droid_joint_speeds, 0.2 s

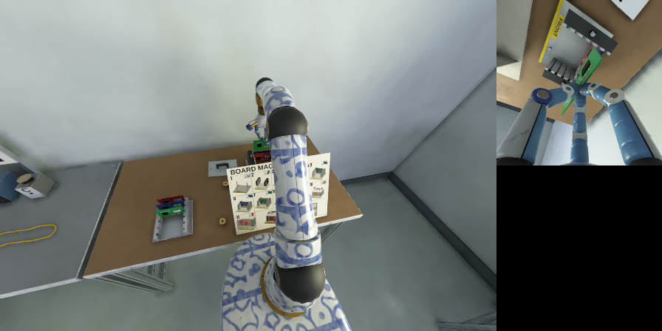R joints 7 44 -3 62 -2 75 -4, 630 -102 1051, -1 -6 -100, 100 -8 -1, 0, tips 0 -8 147, 6 4 146, -5 4 146. Torso joints 573. Base. Camera 16 132 1595, 64 -16 -75, -24 -97 0

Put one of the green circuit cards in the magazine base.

[-0.03, 0.02, -0.03, 0.13, -0.03, -0.14, 0.07, 0.92, 0.000, 0.000, 0.000, 0.000, 0.000, 0.000, 0.000, 0.000, 0.000, 0.000, 0.000, 0.000, 0.00]
